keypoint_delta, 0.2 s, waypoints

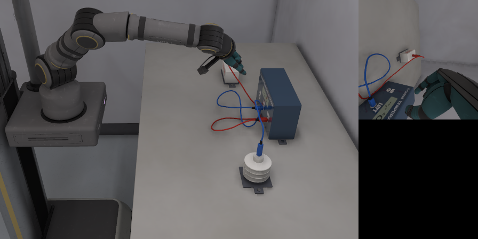R 196 602 1077, 67 74 3, -5 0 100, 15, tips 12 20 104, 13 59 105, 5 36 62. Base. Camera 791, 1 59 80, 100 -1 0

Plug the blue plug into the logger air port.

R500498500501501496500501505t500500500i500500500m500500499 B500500500
